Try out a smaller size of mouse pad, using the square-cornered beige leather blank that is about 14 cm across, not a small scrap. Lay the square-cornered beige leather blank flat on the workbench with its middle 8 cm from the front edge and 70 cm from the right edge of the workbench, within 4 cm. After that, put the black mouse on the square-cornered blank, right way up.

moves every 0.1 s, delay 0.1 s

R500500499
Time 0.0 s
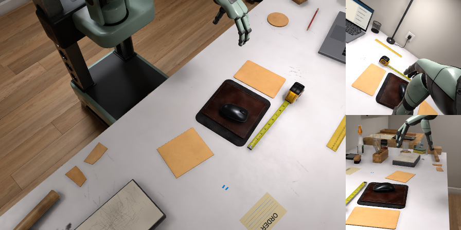C559 R547649418500600501572500431096t515488623i521606624m504606625r487607622e509613448

hold
Ri501500500r500489501
Ri502500500m501500500r500458494
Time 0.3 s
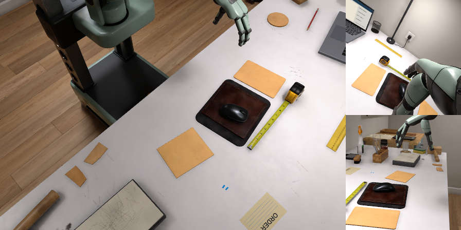C559 R547649418500600501572500431096t515488623i522605624m504606625r487598623e509613448

R500499500m502500500r502437467
Rm502500500r503452448
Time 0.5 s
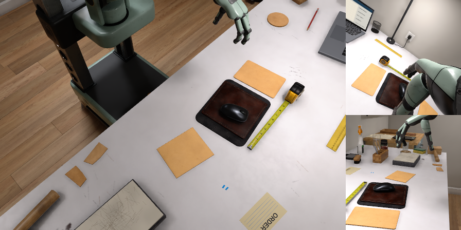C559 R547649418500600501572500431096t515488623i523605624m505606625r488560612e509613448

Ri501500500r502481459
Rr501497481
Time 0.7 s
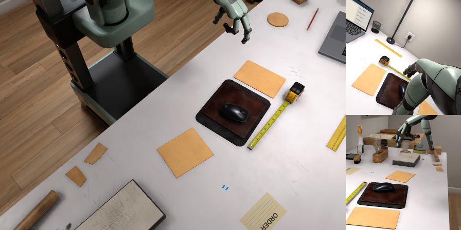C559 R547649418501600500572500431096t515488623i523605624m506606625r490540572e509613448

R500500499r500499493
Ri500498501r500500495
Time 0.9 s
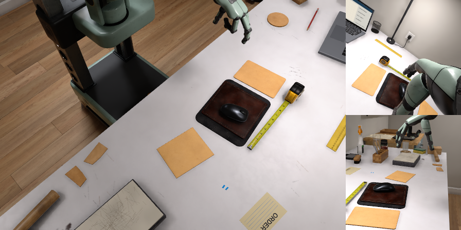C559 R547649418501600500572500431096t515488623i524605624m506606625r490539569e509613448

R498503492500502500500t500504501i500493501m500496500
R494506481500506500500t500507501i500493501m500493500
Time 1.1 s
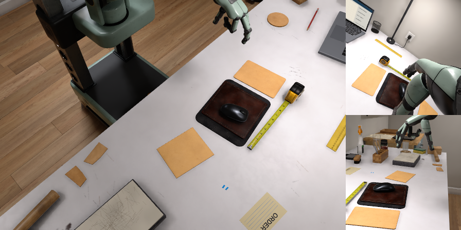C559 R547649418501600500572500430096t515489623i524602625m506605625r490540566e509613448

R488513464500512500500t500508501i500495500m500490500
R483518449500518500500t500506500i500496500m500495500
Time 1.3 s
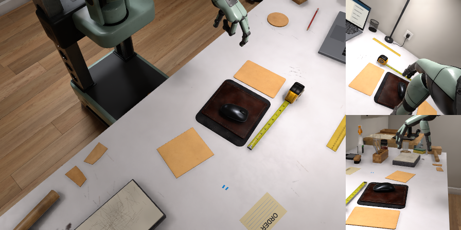C559 R546651413501600501568500426089t515495624i524598626m506599625r490540566e509615445

R479523438500522500500t500505500m500495500
R477525433500524500500t500508501i500496500m500496500r500500499
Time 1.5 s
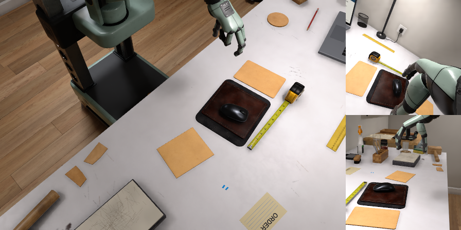C559 R542655403501600501558500418083t515498624i524595626m506596625r490540566e508618438

R476526433500524500500t500501500i500499500m500499500r501500500
R476526433499525500500m501500500r500500501
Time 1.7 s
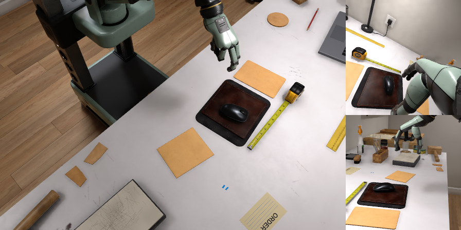C559 R538659391501600501546501411077t515502625i524593626m506594625r490540566e507621430

R476526432499525501500m500501500r500500501
R476527431499525501500
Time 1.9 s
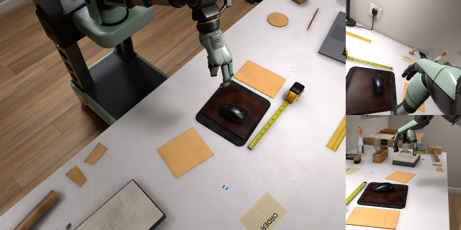C559 R534664380501600501532501405080t515500624i524594626m507594625r490540567e507625422

R476527430499525500500
R477528432499525500500
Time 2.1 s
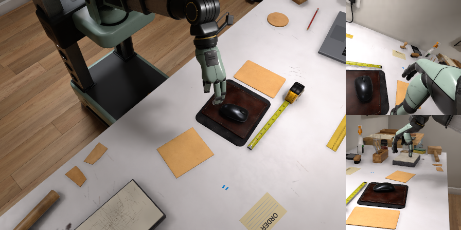C559 R530669368501600501517501402080t515499624i524594626m506595625r490540567e507628412

R479526436499523500500r500500499
R481523441499521501500
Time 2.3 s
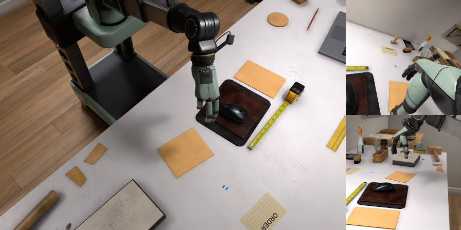C559 R525675354501600501500501400080t515499624i524594626m506595625r490540566e508632403

R484518451499517501500
R487513463499513501500
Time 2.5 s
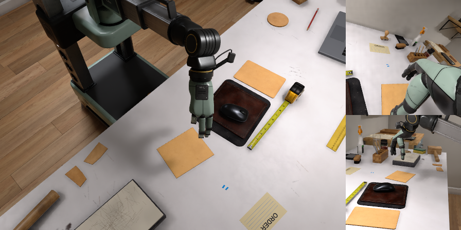C559 R523677347501600500491500400080t515499624i524594626m506595625r490540566e509635394

R492508478500508500500
R495503489
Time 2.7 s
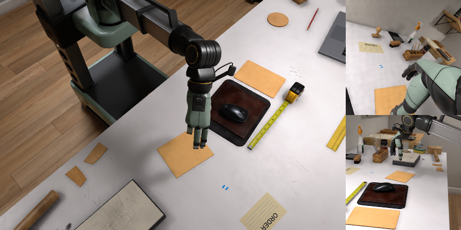C559 R521679342501600500486500401080t515499624i524594626m506595625r490540566e509636390

hold
hold
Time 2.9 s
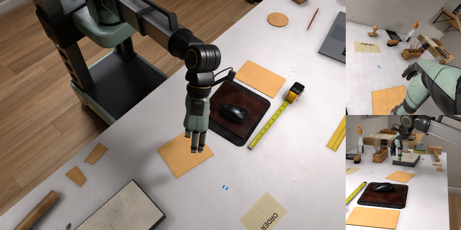C559 R520679341501600500484501401080t515499624i524594626m506595625r490540566e508637389

hold
R501500500
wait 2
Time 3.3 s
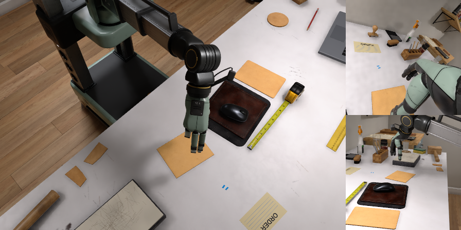C559 R520679341501600500485500401080t515499624i524594626m506595625r490540566e509637389

R501499500
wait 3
R505509497500502500500
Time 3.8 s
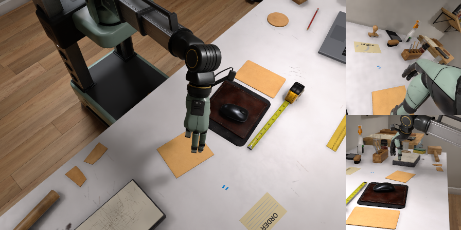C559 R521679341501600500485500401080t515499624i524594626m506595625r490540566e509637389

R511520495500504500500
R519536491500507500500
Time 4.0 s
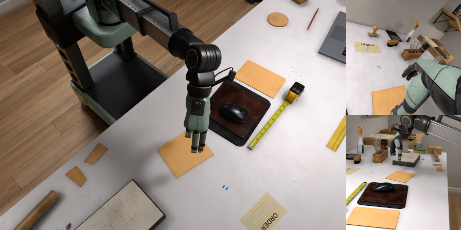C559 R521681341501600500484500401080t515499624i524594626m506595625r490540566e511639388

R522547489500508500500
R520553491500507500500
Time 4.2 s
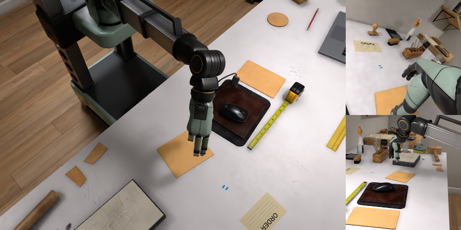C559 R525687340501600500479500402080t515499624i524594626m506595625r490540566e515645386

R514551494
R507541497500502500500
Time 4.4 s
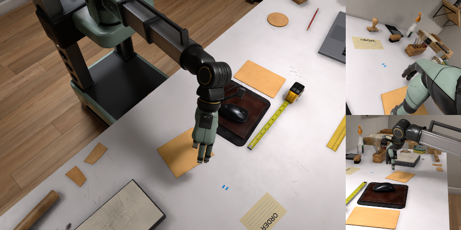C559 R529699338501600500475501403080t515499624i524594626m506595625r490540566e519653385

R502529498
R500515499
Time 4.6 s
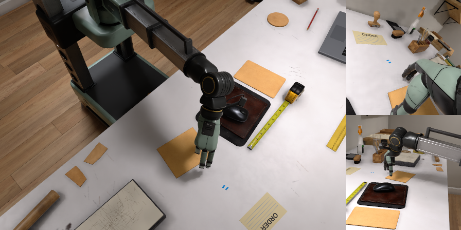C559 R530705337501600500474501403080t515499624i524594626m506595625r490540566e519658385

R500506500
hold
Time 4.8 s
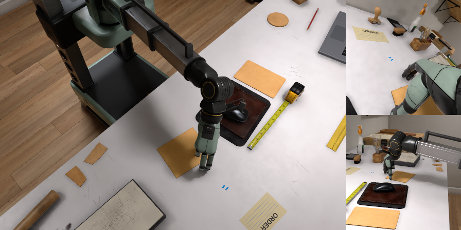C559 R529707337501600500474501403080t515499624i524594626m506595625r490540566e519660385

hold
hold
hold
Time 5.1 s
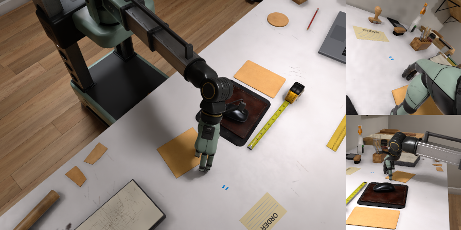C559 R530707337501600500474501403080t515499624i524594626m506595625r490540566e519660385

R499499500
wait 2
R499500500
R498501500
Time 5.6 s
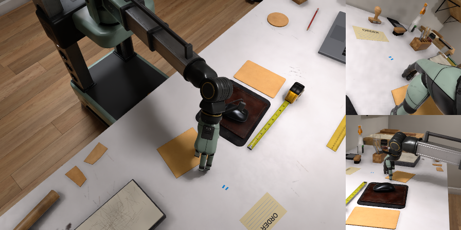C559 R529707337501600500474501403080t515499624i524594626m506595625r490540566e519660385

R494502501
R488503503
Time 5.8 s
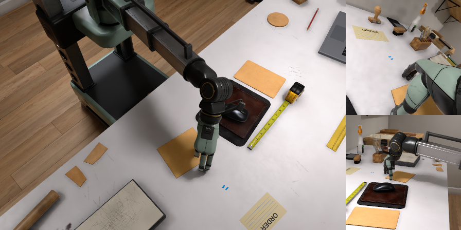C559 R529707337501600500474500403080t515499624i524594626m506595625r490540566e519660385

R480502509500499500500
R474502517500497500500m500499500
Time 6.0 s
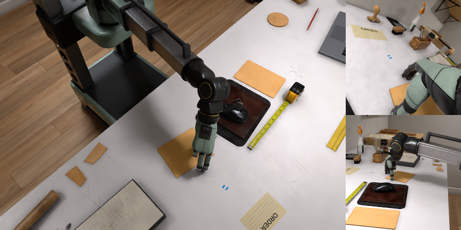C559 R526707338501600500474500403080t515499624i524594626m507595625r490540566e516661386

R468502525500495500500
R462501531500493500500t499500500
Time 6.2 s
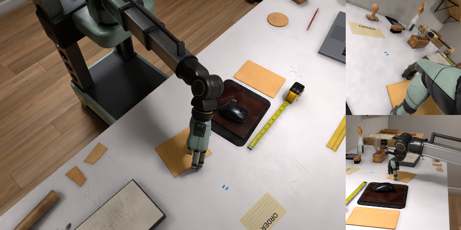C559 R519707343501600499478500402081t516499624i524594626m507596625r490540566e510661390

R458501534500492500500
R456501535501492500500
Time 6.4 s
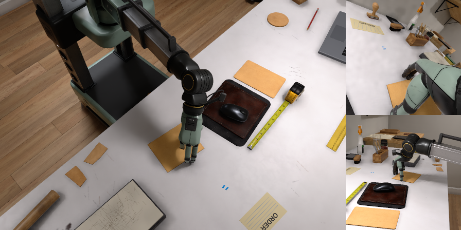C559 R514707348501600499482499402081t516499624i524594626m507596625r490540566e503661397

R457501536501492500500m499497501
R457501535501492500500
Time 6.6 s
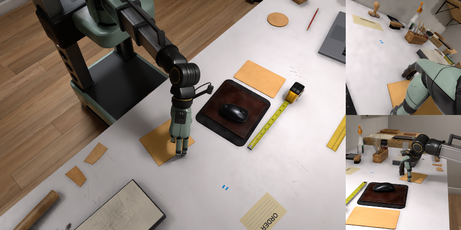C559 R506707354501600500486500401081t515498624i524594626m507596625r490540566e494661403

R460502533500492500500t499501501
R464502529500493501500
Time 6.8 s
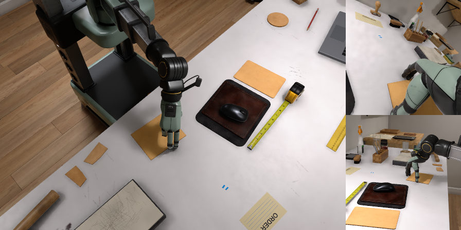C559 R499707360501600499491499400081t515498624i524594626m506595625r490540566e486661409

R472502523501495501500t499501500m499497500
R479501517501497500500t500504500i500499500m500498500
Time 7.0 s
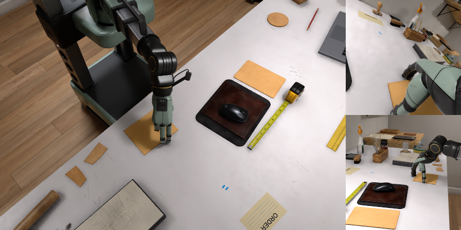C559 R493707365501600499496499400081t515499625i524594626m506596625r490540566e481662414

R487501511501498500500t500509500i500496500m500495500r500500498
Rt500514501i500494501m500493500r500500497
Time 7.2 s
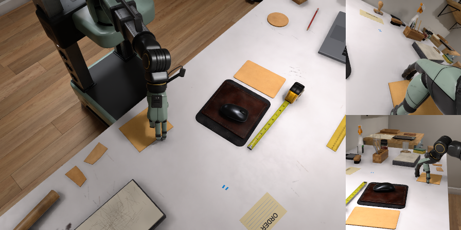C559 R491707367501600499497499400077t515502625i524593626m507595625r490540565e478662417

Rt500509501i500497501m500494500r500500497
Rt499503500i500501500m500497500r500500497
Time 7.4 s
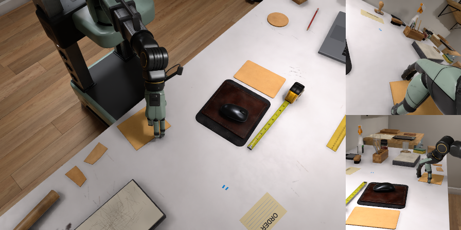C559 R490707367501600500497500400070t516506625i524589626m507592625r490540563e477661417

Rt499499500m499500500r500500497
Rt499497500i500503499m499501500
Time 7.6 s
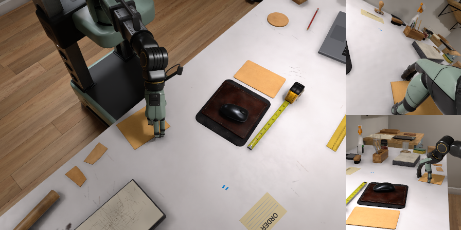C559 R490707367501600500497500400071t516505625i524591626m507592625r490540561e477661417

R500494499m500502500
R501481499t500495500i500504500m500504501r500500502
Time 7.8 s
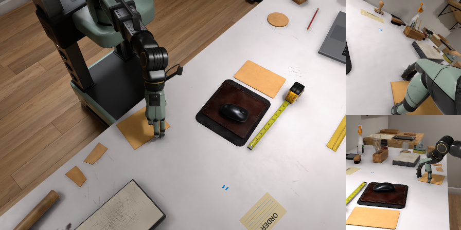C559 R490707367501600500497500400074t515504625i524592625m506593625r490540560e477661417

R510465500500501500500t500493499i500505500m500505500r500500505
R524452502500503500500t500493499i500505500m500504500r500500506
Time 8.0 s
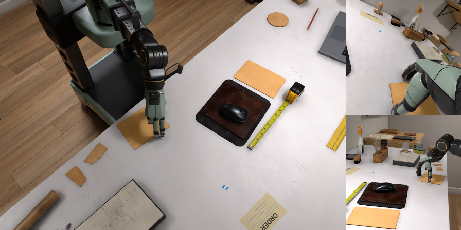C559 R491702367501600500497500400081t515500625i524596626m506596626r490540563e478657417

R543456505500506500500
R561472508500509500500
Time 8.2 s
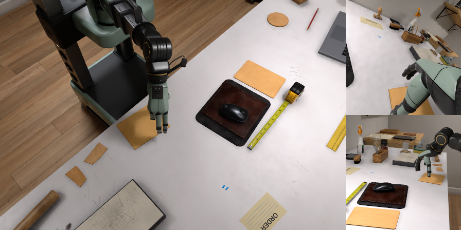C559 R500692368501600500493500400087t515496624i524599626m506598625r490540566e484650417

R574490510500511500500
R580500512500513500500
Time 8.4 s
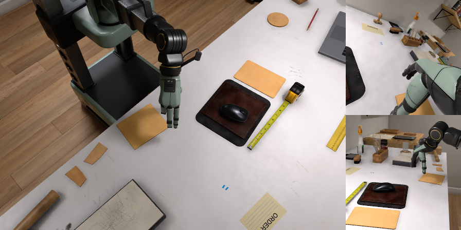C559 R513690370501600500486500401088t515496624i524599626m506598625r490540566e496647417

R581502512500513500500
R580502513500513500500
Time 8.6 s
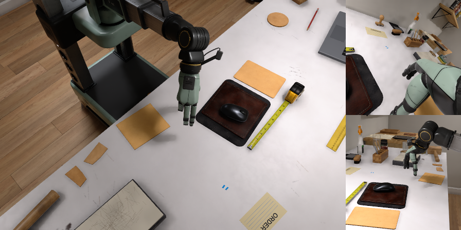C559 R523691372501600499479500402088t515496624i524599626m506598625r490540566e510648418

R575501511501512500500
R569502509501511500500
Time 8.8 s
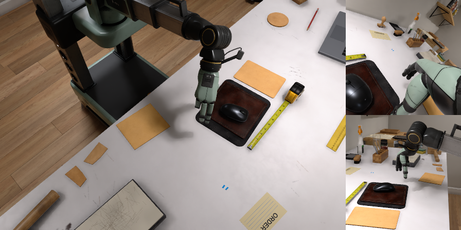C559 R540691374500600500470500405088t515496624i524599626m506598625r490540566e525647418

R557501506501509500500
R544501504500507499500
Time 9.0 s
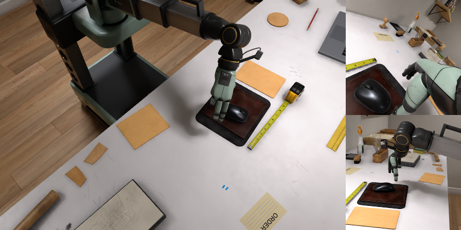C559 R550692375500600500465500406088t515496624i524599626m506598625r490540566e536647418

R528499503500504499500
R514499501
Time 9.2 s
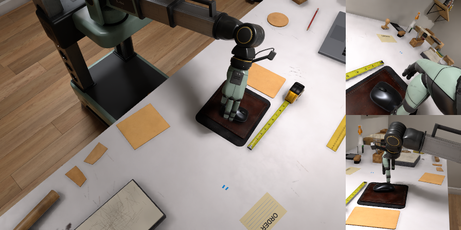C559 R554692376501600500463500407088t515496624i524599626m506598625r490540566e543647418

hold
R500499500500500500500
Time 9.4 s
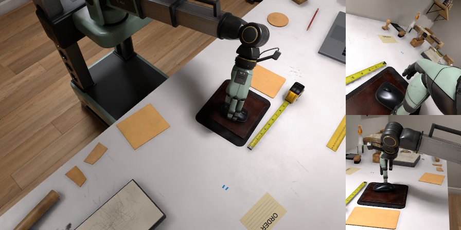C559 R556691376501600500462500407088t515496624i524599626m506598625r490540566e544647418

hold
hold
